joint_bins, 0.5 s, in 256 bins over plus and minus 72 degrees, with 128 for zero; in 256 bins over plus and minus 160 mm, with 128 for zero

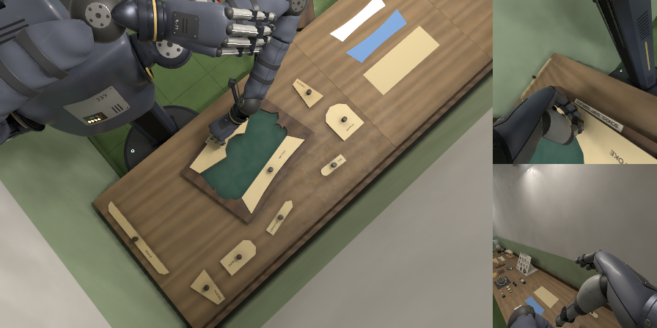R joints 148 -9 -78 85 -83 36 -77, 210 352 699, -25 73 -64, 79 54 30, 96, tips 15 -12 123, 21 106 124, 4 106 125, -13 107 122, -28 104 102. L joints 61 92 -118 131 97 -24 -81, 208 270 54, 7 -2 -100, 3 100 -2, 9, tips 16 -34 124, 19 -57 125, 4 -58 126, -12 -52 122, -27 -54 109. Torso joints 789. Camera 524 212 1181, -15 8 -99, 43 91 1

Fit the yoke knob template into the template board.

128 128 128 128 128 128 128 255 128 128 128 128 128 128 128 128 128 128 128 128 128 128 128 126 125 127 125 132 131 123 0 127 128 128 128 128 128 128 128 128 128 128 128 128 128 128 128
